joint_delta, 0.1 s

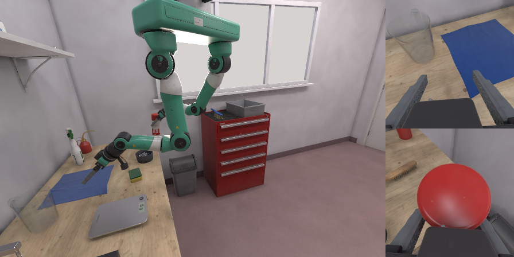R joints -3 26 75 14 -54 -18, 571 -126 131, 71 22 -66, 30 -95 0, 65. L joints 46 -14 117 6 -54 -6, 276 457 99, 58 48 -66, 65 -76 3, 80. Torso joints 507. Base. Camera -502 605 511, 63 -70 -33, -75 -65 -6

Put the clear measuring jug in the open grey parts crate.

R500500501499500501486 L548585440473503541500 B500500500
